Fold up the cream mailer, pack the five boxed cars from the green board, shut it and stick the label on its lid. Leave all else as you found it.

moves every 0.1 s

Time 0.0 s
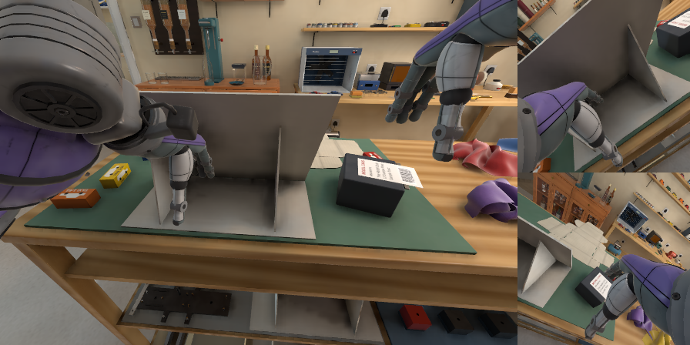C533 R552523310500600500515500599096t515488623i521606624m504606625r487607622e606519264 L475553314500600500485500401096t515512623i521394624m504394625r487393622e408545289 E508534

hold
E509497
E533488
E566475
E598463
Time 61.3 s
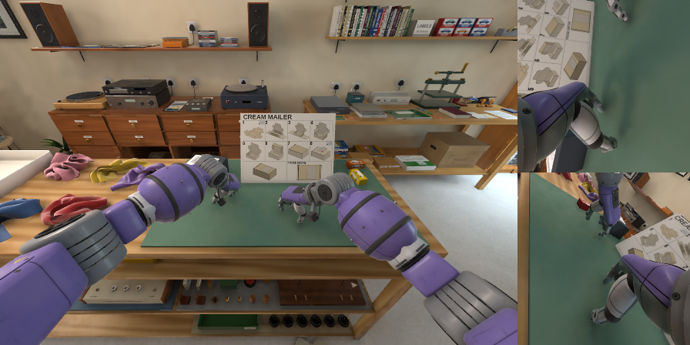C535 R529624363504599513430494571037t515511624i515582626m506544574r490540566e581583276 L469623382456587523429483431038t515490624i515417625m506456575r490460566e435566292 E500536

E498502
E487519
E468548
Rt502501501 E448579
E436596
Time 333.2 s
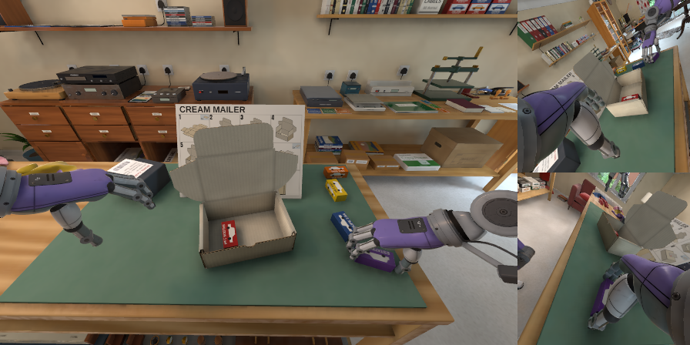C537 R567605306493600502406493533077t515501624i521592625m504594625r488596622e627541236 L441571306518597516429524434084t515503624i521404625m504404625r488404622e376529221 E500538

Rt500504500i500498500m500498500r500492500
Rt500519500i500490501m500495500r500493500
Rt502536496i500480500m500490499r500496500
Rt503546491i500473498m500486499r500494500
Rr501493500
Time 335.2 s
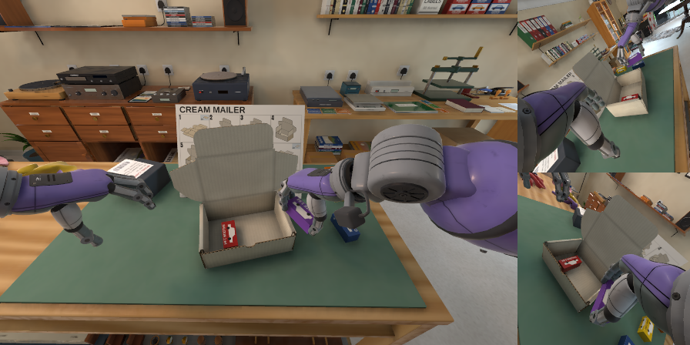C537 R519579317496600505444494583064t516508624i521581626m504592625r488592622e609549271 L441571306518597516429524434084t515503624i521404625m504404625r488404622e376529221 E500538

R437502514501524500500t498509500i500503500
R441505513500523500500t498507500m501492500r499500500
R444509512500521500500t499508500r500497500
R457509508500516500500t500512499i499500500m501488499r500496500
R480506503501508500500t500516499i499498500m501487499
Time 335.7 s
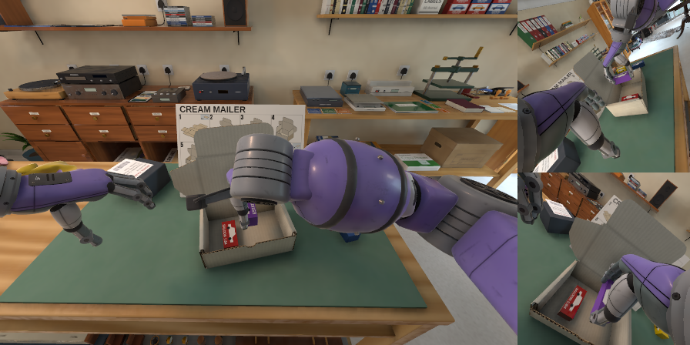C537 R491581323498600507477493597065t515507624i521582626m504592626r488592622e573553294 L441571306518597516429524434084t515503624i521404625m504404625r488404622e376529221 E500538

R497503501t500517499i499497500r500495500
R502501500500500500500t499515499i499499500m501490499r500497500
R501501500t499512499i499501500r500499500
R501510501t498509500i500502500m501492500
R503526502500501500500t498507500e505510495
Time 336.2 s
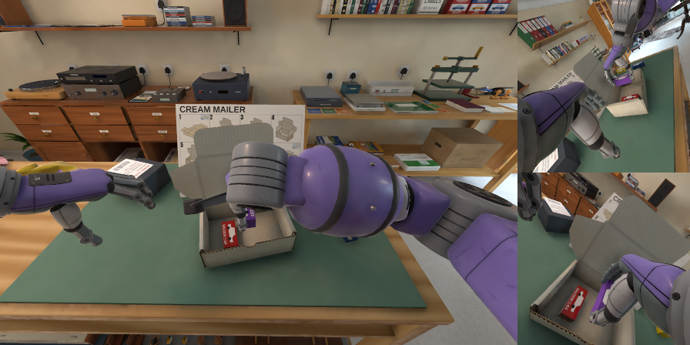C537 R492585323498600507478493597065t515507624i521582626m504592626r488592622e572555294 L441571306518597516429525434084t515503624i521404625m504404625r488404622e376529221 E500538

R504538502500502500500t498506500i500502500r500499500
R502541501t499509500m501490499r500496500
R500537500t500514500i499499500m501489499
R500527499t500517499i499497500
R500517499m501489499r500496500
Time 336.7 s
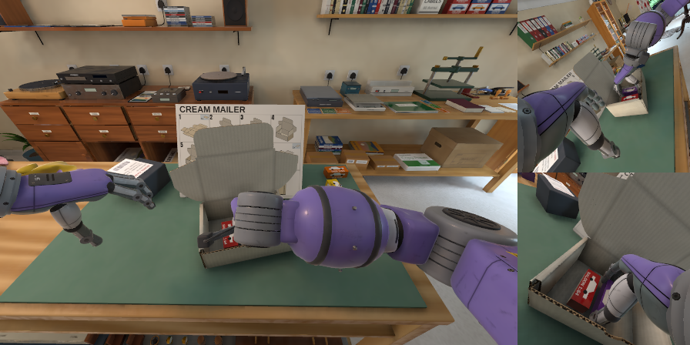C537 R492603323498600507479493598065t515507625i521582626m504591626r487591621e574564290 L441571306518597516429524434084t515503624i521404625m504404625r488404622e376529221 E500538

hold
R500501500t499515499i500499500m501490499
Rt499513499i500501499m501491499r500498500
Rt499511499
Rt499506500i500501500m501496500r500499500
Rt500500501i500499501m500499500r500499500
Rt500499500i500500501m500501500r500501500
Rt500499500i500502500m500501500r500502500
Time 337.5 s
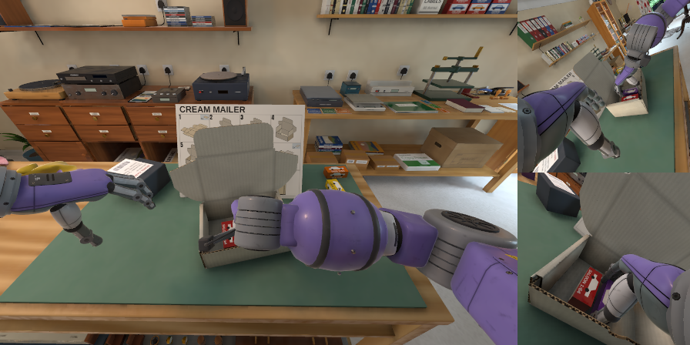C537 R492604323498600507479493598067t516505625i521582626m503592626r487592621e574565289 L441571306518597516429524434084t515503624i521404625m504404625r488404622e376529221 E500538

Rt500499500i500503500m500502500r500503500
Rt500498500i500504500m500503500r500503500
Rt500493500i500512500m500507500r500506500
Rm500505500r500504500
Rm501502500r500501500
Rm501498500
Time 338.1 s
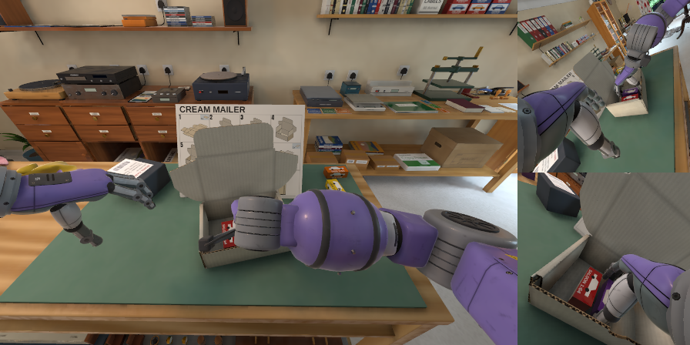C537 R492604323498600507479493598084t515498624i521595626m504599626r487597621e574565289 L441571306518597516429524434084t515503624i521404625m504404625r488404622e376529221 E500538

Rm500497500
Rr500499500
R500488500t499500500e500491504
R500467500e498481509
R502453500e499476510
R506450501e501475509
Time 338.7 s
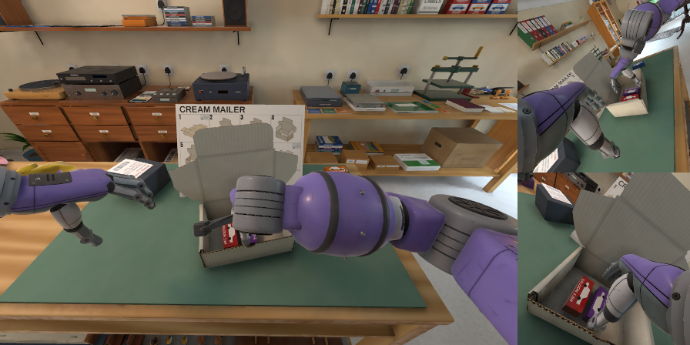C537 R493592323498600507479492598083t515498624i521596626m504596626r487597621e574559292 L441571306518597516429524434084t515503624i521404625m504404625r488404622e376529221 E500538

R522461502e517479501
R544483504499499499500e541489487
R558497506e555495474
R562504505500499500500e558496465
R562507505500499500500e555495460
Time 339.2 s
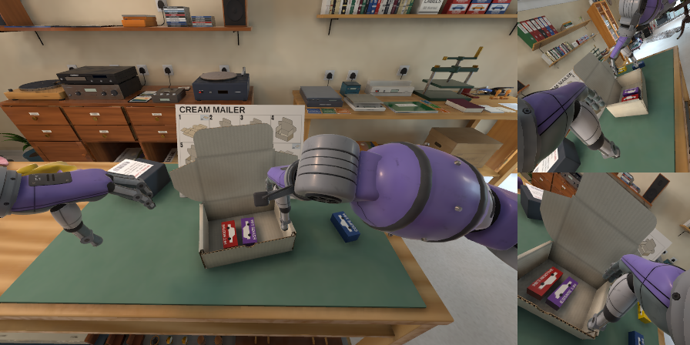C537 R516583326498600507478493597083t515498624i521596626m504596626r487597621e595552283 L441571307518597516429525434084t515503624i521404625m504404625r488404622e376529221 E500538

R560508505500499500500e549493457
R559508505499499500500
R556508505
R554510505500499500500
R550511504
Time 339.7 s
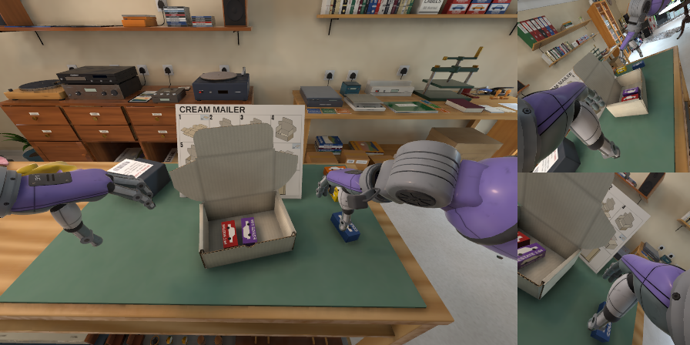C537 R548587328498600507476493597083t515498624i521596626m504596626r487597621e618548259 L441571306518597516429525434084t515503624i521404625m504404625r488404622e376529221 E500538

R538509503
R517504502
hold
hold
hold
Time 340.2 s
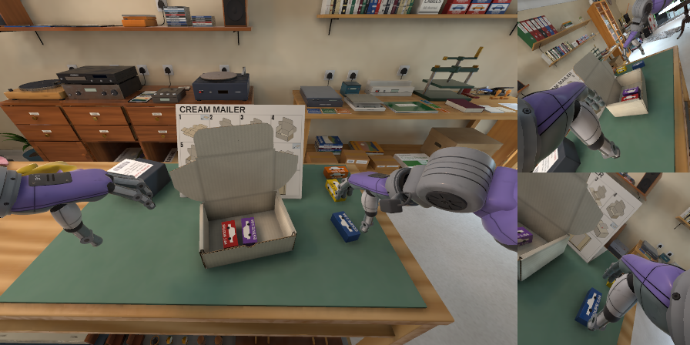C537 R558590329498600507475493597083t515498624i521596626m504596626r487597621e622545252 L441571306518597516429525434084t515503624i521404625m504404625r488404622e376529221 E500538

R500510501t500494500i500507500m500506500r500506500
R500520502
R500526502
R500527501
R500524499e499505500
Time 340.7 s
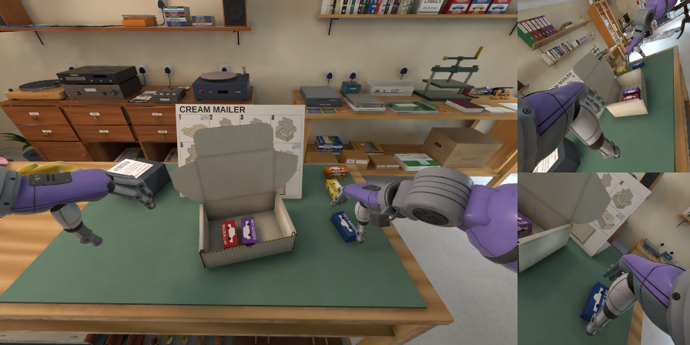C537 R558600330498600507475493597094t514492624i521601626m504602626r487602621e621549252 L441571306518597516429524434084t515503624i521404625m504404625r488404622e376529221 E500538

R500518499
R500510500 L500500500
hold
hold
hold
Rt501506500i500498499m500496499r500494500
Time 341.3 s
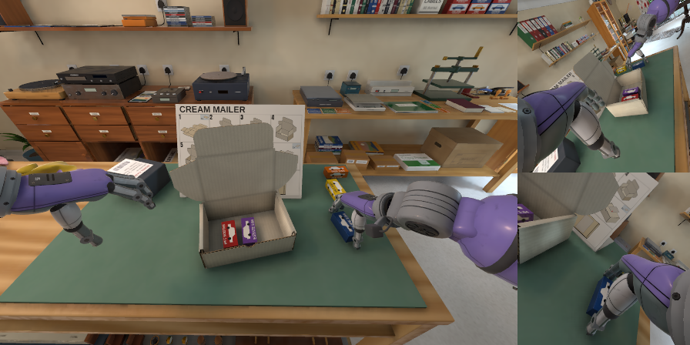C537 R558605330498600507476493597094t515492624i521600626m504602626r487602621e621550252 L441571306518597516429524434084t515503624i521404625m504404625r488404622e376529221 E500538

Rt501511500i500492499m500490499r500488500
Rt500511500i500493499m500489500r500488500
Rt500509499i500495498m500489500r500495500
Rt500505500m500495500r500496500
Rt500501500i500495500m501500500
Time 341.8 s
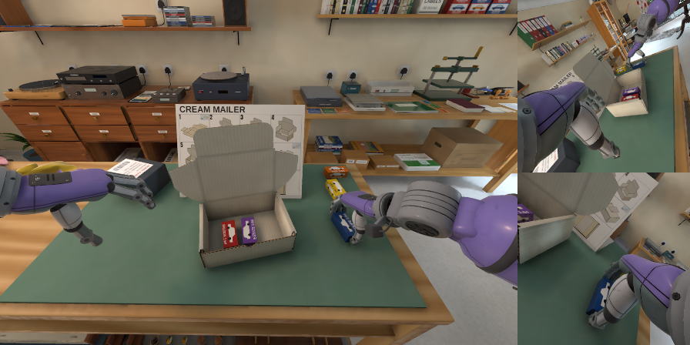C537 R558605330498600507476493597073t516503624i521592625m504591625r487589621e621550252 L441571306518597516429524434084t515503624i521404625m504404625r488404622e376529221 E500538

Rt500511501i500495501m500497500r500495500
Rt501529498i500486501m500492500
Rt502544492i499477499m500487499
Rt503548488i499472497m500484498
R500492500t503546489
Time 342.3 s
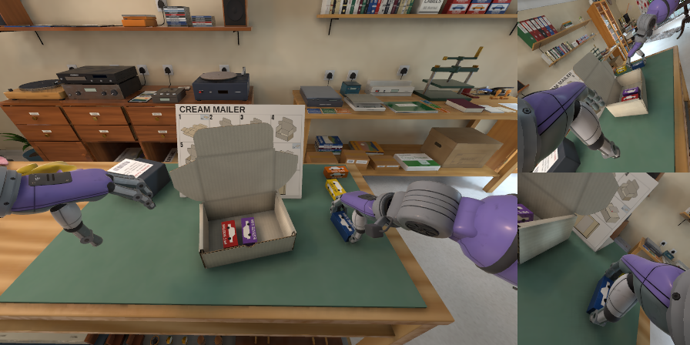C537 R558605330498600507476493597068t515508625i521591625m504592625r487585621e620550252 L441571306518597516429524434084t515503624i521404625m504404625r488404622e376529221 E500538

R500479500t503544490i500472498
R495466500t502539492i500476499m501485498
R485456499500501500500t502531495i500481500m501489499
R471455498t501522497i499486500m500492499
R458460497t500515499i499490500m500494500e481496536
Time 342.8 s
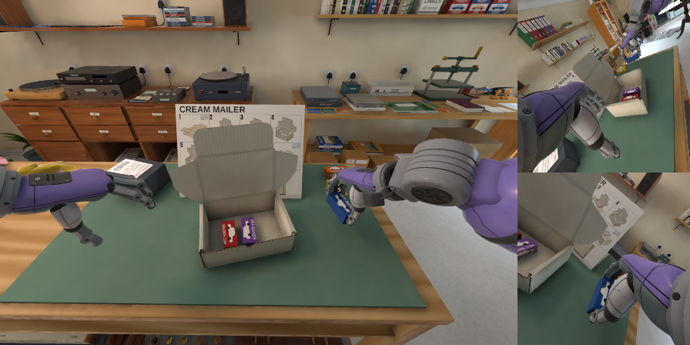C537 R549584329498600507477493597069t515507625i521591625m504592625r487585621e619547258 L441571306518597516429524434084t515503624i521404625m504404625r488404622e376529221 E500538

R449472497t500511500i500492501m500495500e473500543
R441485496500501500500t500512500m500493500e463506548
R440496496t501521498i500487500m500491499e457509546
R441501496500501500500t502535495i499480499m500488499e453508542
R445504496500501500500t503546489i499473497m500484498
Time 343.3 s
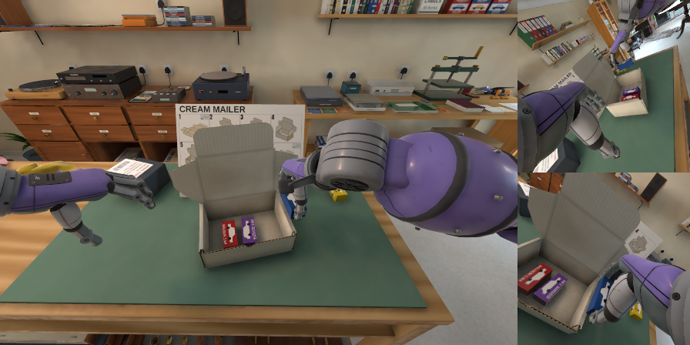C537 R517579327498600507478493597069t515506625i521590626m504591625r487585621e599549281 L441571306518597516429524434084t515503624i521404625m504404625r488404622e376529221 E500538

R447508496500501500500
R461509497t503544490i499474498
R483504499t503539492i500477499m501485499
R497501499t502533494i500480499m501489499
Rt501524497i500485500m500491499
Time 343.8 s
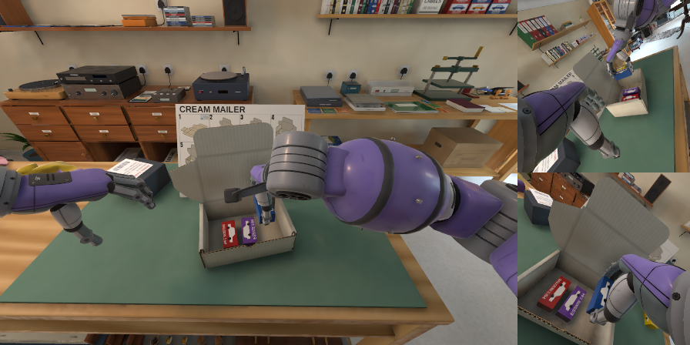C537 R504582326498600507479493598069t515507625i521591625m504592625r487585621e583553290 L441571306518597516429524434084t515503624i521404625m504404625r488404622e376529221 E500538

Rt500516499i499489500m500493500
R502509501t500510500i499493500m500495500
R505524502500499500500t500507500i500495500m500496500
R505537502t501512500i500493501m500494500e509515490
R503542502t501524498i500487500m500491499
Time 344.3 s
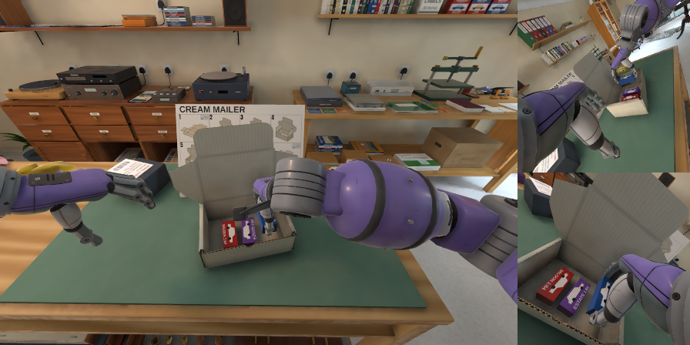C537 R506594327499600507478493597070t515505624i521591626m504591626r487585621e586557288 L441571306518597516429525434084t515503624i521404625m504404625r488404622e376529221 E500538

R501539500t502537494i499479499m500487499
R500527499t503544490i499475498m500485498
R500515500t503543491
R500506500t502539492i500477498m501486498
Rt502534494i500480499m501487499
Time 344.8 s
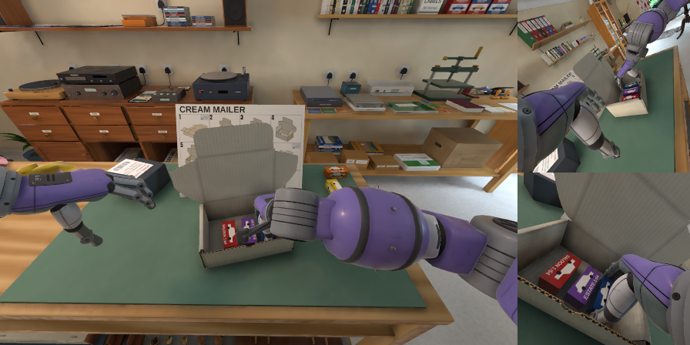C537 R506604327498600507478493597069t516507625i521591625m504591625r487585621e586563284 L441571306518597516429524434084t515503624i521404625m504404625r488404622e376529221 E500538

Rt501527497i500484500m500491500
Rt501519498i500488500m500493499
R500500500t500510500i500494501m500496500
Rt500501500i500499500m500499500
Rt500499500i500501500m500501500r500501500
